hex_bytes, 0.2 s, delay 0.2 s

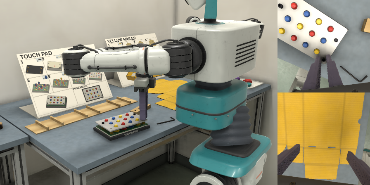R 261 404 1557, 0 100 0, 61 0 -79, 126. L 19 479 1195, 0 100 0, 22 0 98, 15. Base. Camera 1354, 0 30 95, 100 0 0

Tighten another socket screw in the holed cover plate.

80080080080080080004D8038007EA7FF7FE372E22800800800
